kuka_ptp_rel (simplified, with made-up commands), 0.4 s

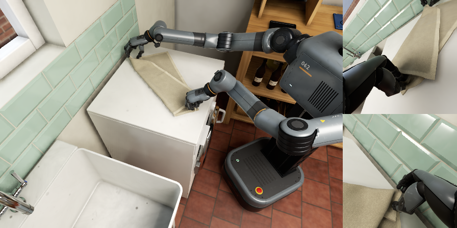R joints 24 58 8 55 54 -42 -7, 616 -732 46, 31 -12 -94, 88 -35 33, 37, tips 17 20 123, 26 74 125, 6 74 125, -13 40 66. L joints 88 7 -91 90 43 -67 91, 474 -267 18, 4 -2 -100, -90 42 -5, 0, tips 16 -33 124, 24 -49 124, 6 -49 124, -13 -42 57. Torso joints 598. Camera 832 294 825, -24 -56 -80, -91 42 -2

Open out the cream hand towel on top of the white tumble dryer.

R: PTP_REL {A1 -1.11, A2 1.08, A3 0.90, A4 1.75, A5 1.27, A6 -2.02, A7 -0.36}
R: GRIP(37.6)
L: SET_ring({ring_x -0.2, ring_y -1.3, ring_z -1.2})
